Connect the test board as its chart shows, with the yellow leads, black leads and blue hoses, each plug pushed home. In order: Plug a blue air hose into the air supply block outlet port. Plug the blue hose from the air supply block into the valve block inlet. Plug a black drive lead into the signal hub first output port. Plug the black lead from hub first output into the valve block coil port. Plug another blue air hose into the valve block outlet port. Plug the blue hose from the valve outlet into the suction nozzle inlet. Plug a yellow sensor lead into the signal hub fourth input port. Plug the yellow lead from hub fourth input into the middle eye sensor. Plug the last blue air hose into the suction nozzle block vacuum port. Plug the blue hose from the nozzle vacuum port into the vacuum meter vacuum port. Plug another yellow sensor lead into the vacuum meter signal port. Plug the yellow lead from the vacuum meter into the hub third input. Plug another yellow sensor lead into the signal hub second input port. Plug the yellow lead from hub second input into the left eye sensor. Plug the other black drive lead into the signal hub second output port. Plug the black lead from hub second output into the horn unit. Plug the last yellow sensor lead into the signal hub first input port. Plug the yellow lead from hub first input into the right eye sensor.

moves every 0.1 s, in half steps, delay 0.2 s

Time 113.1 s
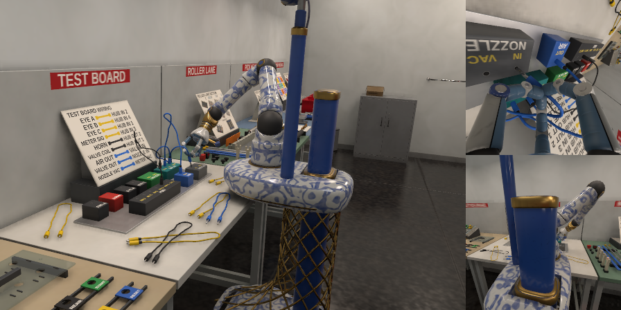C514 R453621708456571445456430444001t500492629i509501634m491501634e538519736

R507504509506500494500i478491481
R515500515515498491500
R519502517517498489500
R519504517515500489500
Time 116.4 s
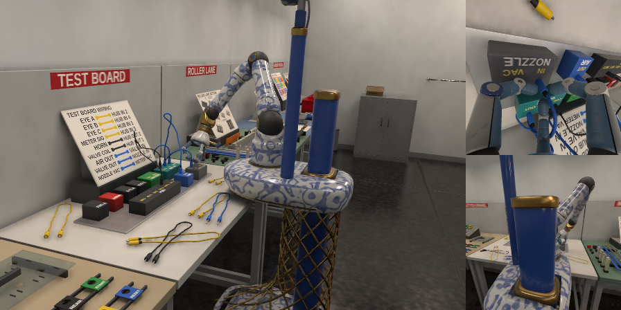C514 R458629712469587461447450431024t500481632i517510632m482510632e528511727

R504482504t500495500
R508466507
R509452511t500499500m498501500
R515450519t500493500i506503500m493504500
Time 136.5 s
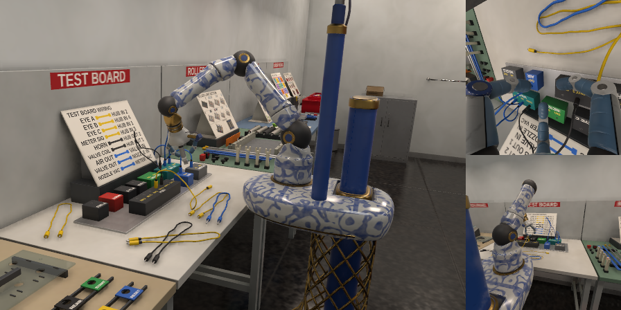C514 R458607650524586546428547449043t500471632i526515635m474515635e508512645

R546564556491480483500t500503498e504526546
R542558551493482483500i496498499m504498499e505524538
R533542539495486488500t500504499
R522528524496490494500t500504499i496497498m504497498
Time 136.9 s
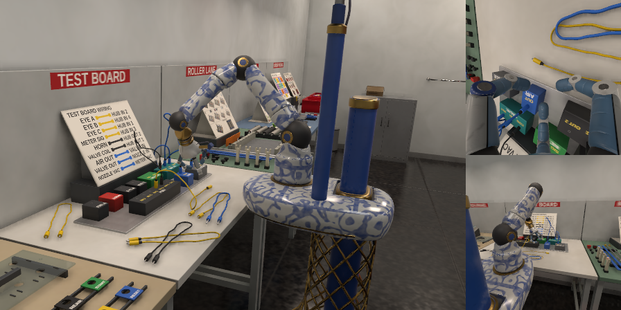C514 R470624665528585544446552434041t500471633i524514633m476514633e509518657

R511514511t500502500i499499500m501499500
Rt500503499i496497498m504497498
R500498500500500500500t500500501i501501501m499501501
hold
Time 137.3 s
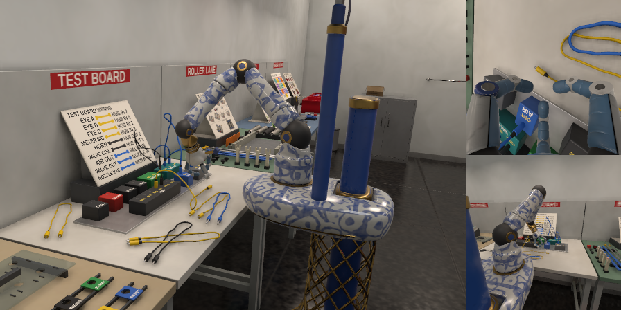C514 R474629669529585544453553430034t500474632i521512632m479512632e510519659

R500502502t500501500i499500501m501500501
R503522512500496500500t500505500i496498501m504498501
R508544523500494500500
R512554525500494500500t500505500i496497500m504497500
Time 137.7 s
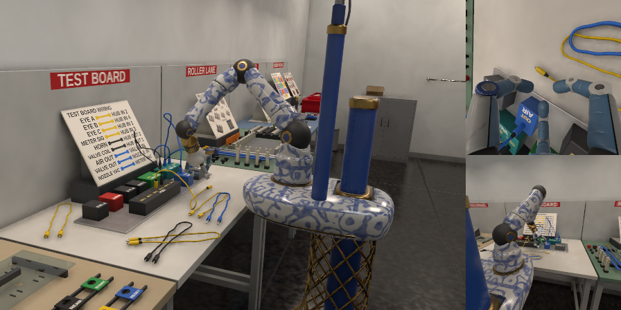C514 R475631670529585545454553429031t500476632i520512633m480512633e509520660

R514554523500492500500t500500499i498499499m501499499
R513542519500494500500t500499500i500500499e494524520
R509530515500496500500t500499500m499501500
R505526512
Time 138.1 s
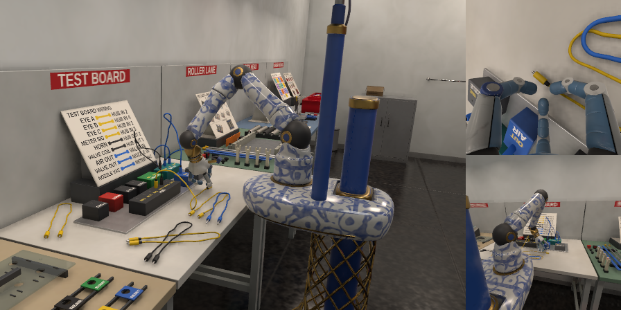C514 R477642676528585546457553427024t500479632i517510632m483510632e507526664

R505524508
R504518506
R502512504
Ri500501501m499501501
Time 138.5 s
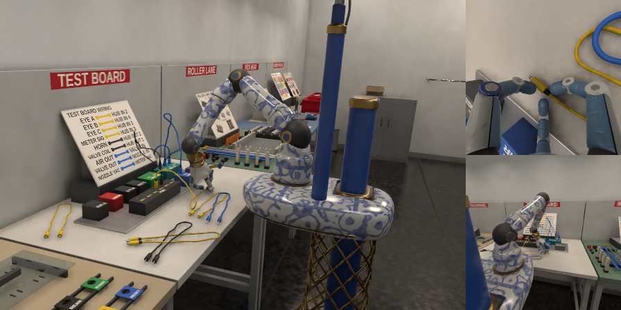C514 R478647678527585546458553427024t500479632i518510632m483510632e506529666

Rt500503500i499500501m501500501
Rt500505500i497499501m503499501
R504508502t500505500
Rt500499500i496499501m504499501
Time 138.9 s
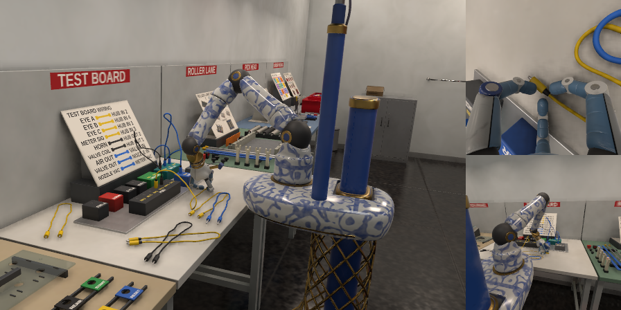C514 R478647678526585546458553426022t500481632i517508632m483508632e506529666

Ri496499501m504499501
R500508502i496499501m504499501
Ri495499500m505499500
Ri499502500m505499500
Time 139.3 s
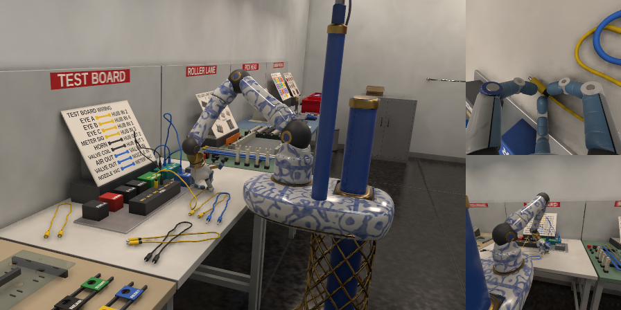C514 R478648678527585546458553426016t500481632i513505633m487505632e506529666

Rm505499500
Rm505499500
Rt500500501i499501500m501501500
Rt500504499i494499497m504499496
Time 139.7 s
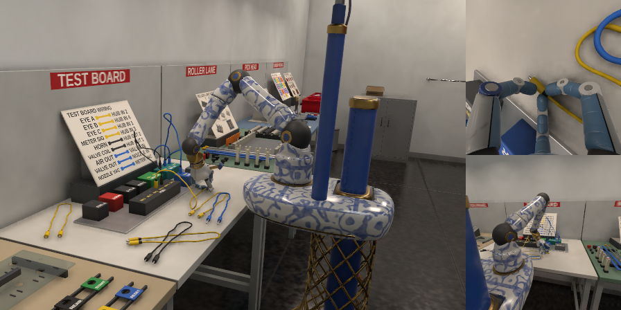C514 R478648678527585546458553426013t500480632i512505632m491503633e506530666

hold
Ri495499498
R502504502
R502498502
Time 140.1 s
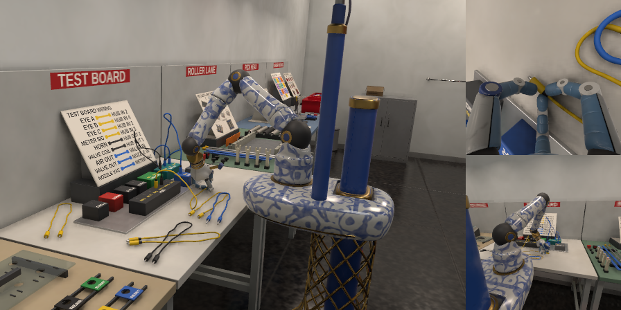C514 R478648678527585546458553426011t500482631i512505632m491504632e506530666

R500488502
R500470502t500500501i495498497m505499498
R502454500t500502500i494498497m506498497
R502452498i493498496m507497496
R500456498500500500500t500504499i492497496m508497496e523474494
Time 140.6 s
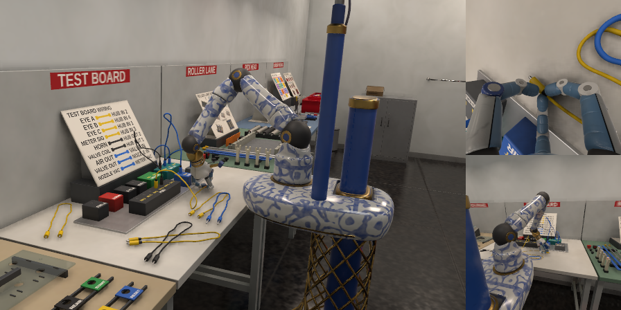C514 R478643678527585546458553427009t500484631i511504632m491504632e509525664

R498474500i491497495m509496495
Rt500504498i490497494m510496494
R500498500t500504498i489496493m511495492
Rt500505498i488496492m512495491
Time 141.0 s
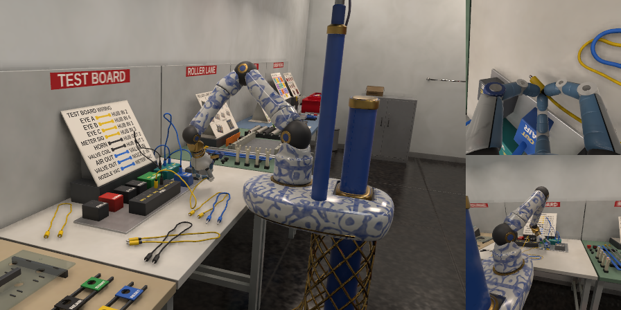C514 R478636678526585546458553426007t500486631i511504633m492503633e512521663

R496494496500502502500i487495492m513495491
R475470480495512508500t500504498i487495491m514494490
R455440464491524515500t500503499i486495491m515495490
R447426458491528517500t500504499i485495490m516494489
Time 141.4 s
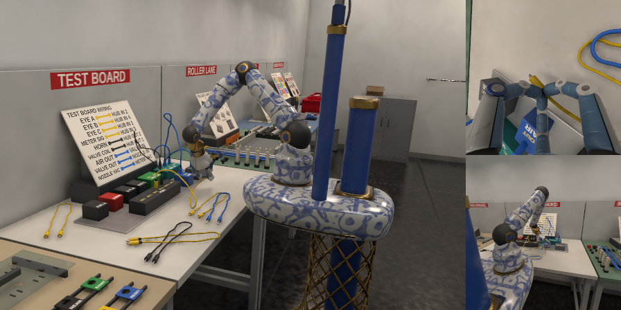C514 R478635678526585546457553427004t500490629i510503633m492502633e512521663

R447426456489530517500i484495489m516494488
R445428456489530517500t500505498i483494488m517494487e511482489
R443428458489530515500t500506497i482494486m518493485
R443428458487532515500t500507496i481493485m519493484
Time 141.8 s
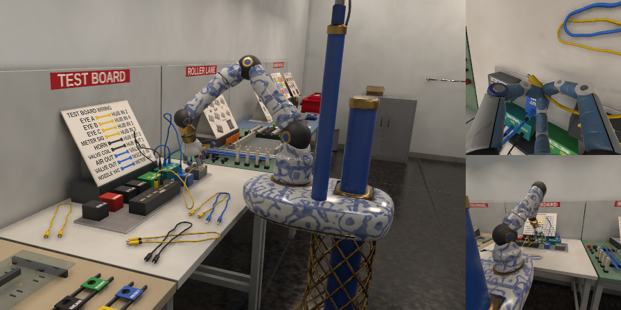C514 R466619667523592533435540435003t500490629i510502633m492501634e515514658

R441428455487532513500t500507496m520492483
R443424456487532511500t500507496i480493484
R447424456487532511500t500508496i480492483m521491482
R449432458489532513500t500508495i479492482
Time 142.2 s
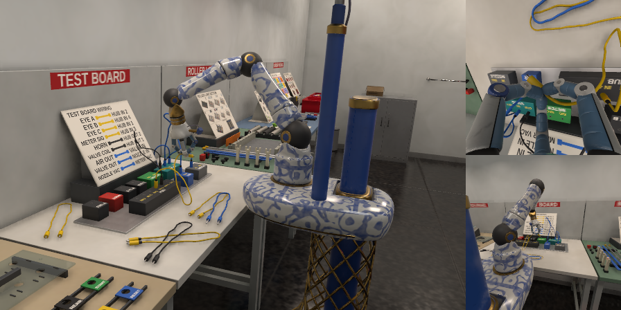C514 R453602656519596520417527450002t500491629i510501634m492501634e514512654

R449444460489530513500m522491481
R449464458493528515500t500508495e485506491
R449484456496526520500
R449504456500524524500
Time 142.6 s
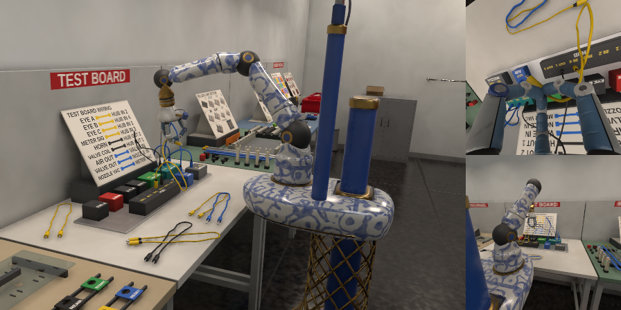C514 R441589646513599508406514470002t500491629i509501634m492501634e511512651

R449516456504522528500
R451522456504520530500
R453524456502520530500
R453526456502522530500
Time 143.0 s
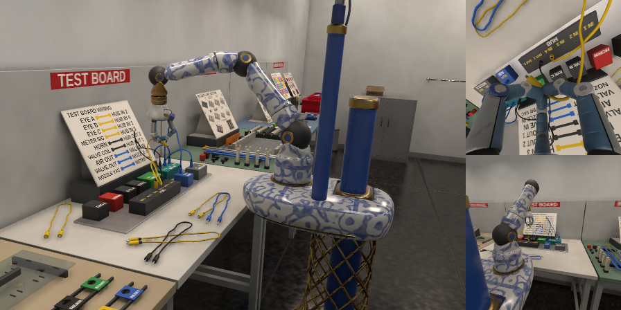C514 R429590636496600508401497488002t500491629i509501634m492501634e509511646

R453526456502522530500
R455524456500520532500
R455524456498518532500
R455524456498518532500e486500469
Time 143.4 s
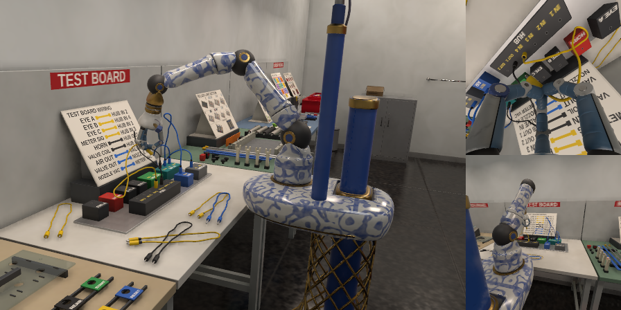C514 R417596626476596512403475504001t500492629i509501634m492501634e506510639

R455524460498520532500
R460522469498522530500
R464522477500524526500t500508495
R473522492502526520500
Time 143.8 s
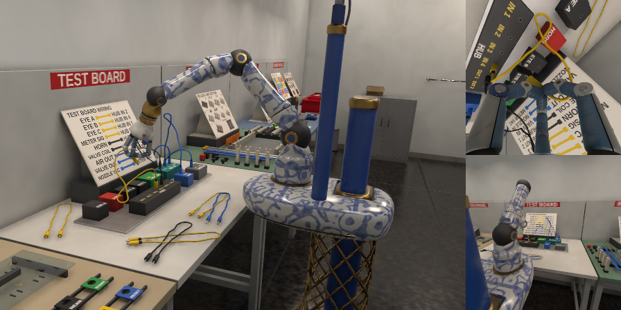C514 R406601617457589516413454519001t500492629i509501634m492502634e502511631

R478522504505528516500
R483520517507530515500
R486518525507532513500
R488522527507532513500m522490481
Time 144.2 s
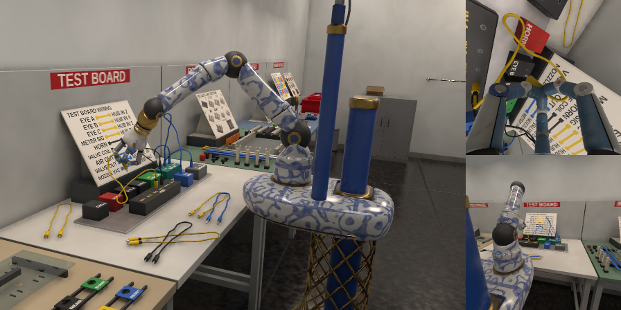C514 R400606616449582527426442535001t500492629i509501634m492502634e497513622

R490526529509530513500
R488532527509524511500
R488538527507520511500
R490542523505514508500e477532492
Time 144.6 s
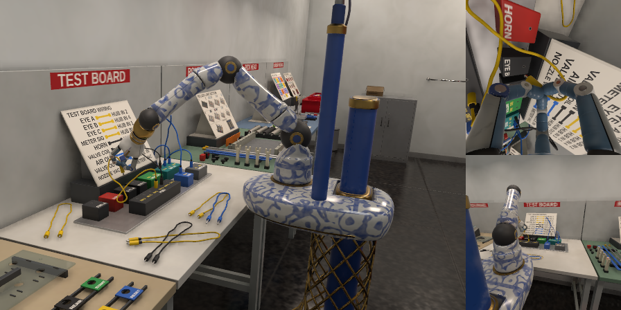C514 R396611623450575543442434547001t500492629i509501634m492502634e492519615

R495540518504508504500
R497532514502504502500
R497522508500502502500
R498510504
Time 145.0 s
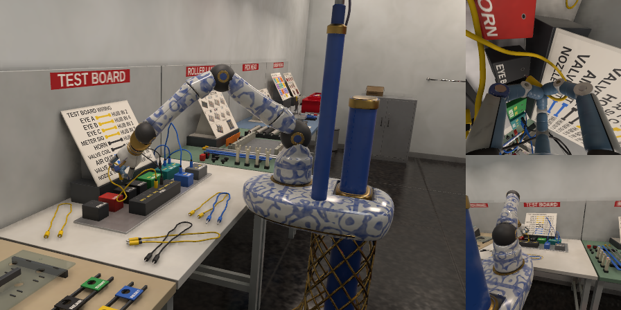C514 R394620628451571550449430550001t500492629i509501634m492502634e487525614

R500502502
hold
hold
R498508502
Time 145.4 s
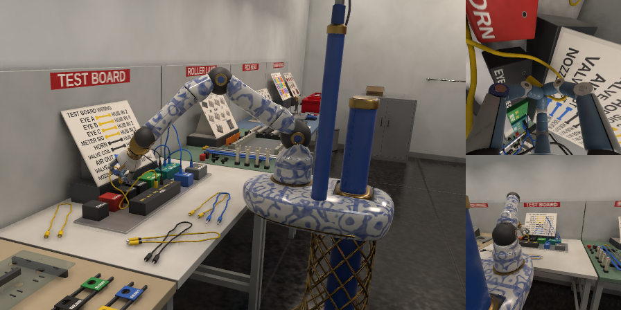C514 R394622629451571550450430551001t500492629i509501634m492502634e487526614

R496516504
R496514506
R497508510
R499506510
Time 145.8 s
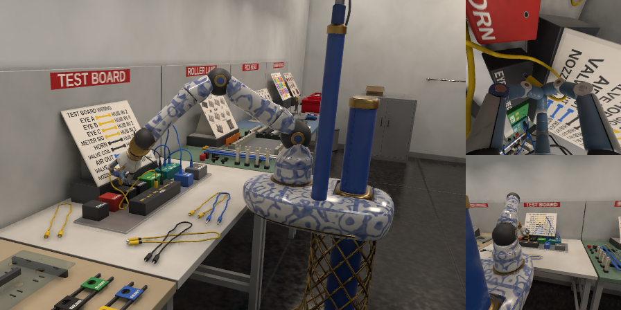C514 R393624629451571550450430551001t500492629i509501634m492502634e486528614

R499506508
R500506506
R502506504
R504504498494500496500
